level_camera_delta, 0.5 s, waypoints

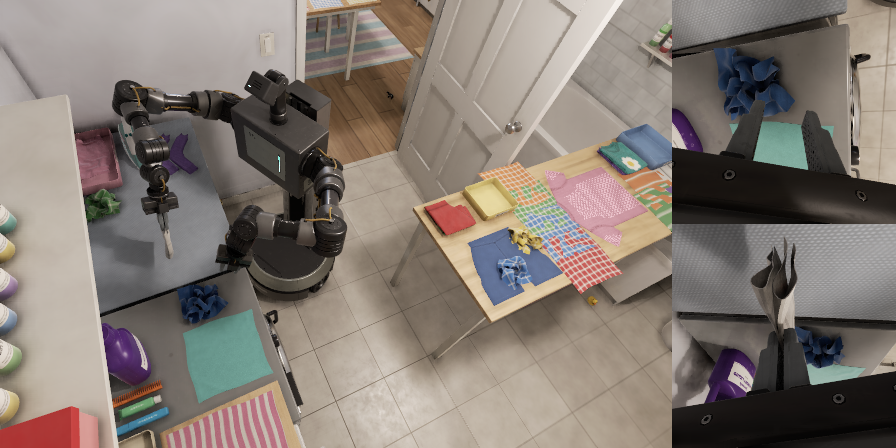R -516 1210 769, 1 90 -43, 82 24 52, 3. L -258 1208 608, -31 95 -1, 95 31 3, 38. Base. Camera 2238, 8 83 56, 100 -9 0

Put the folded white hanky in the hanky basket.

R501498505499500500501 L500497504499500500500 B499500498
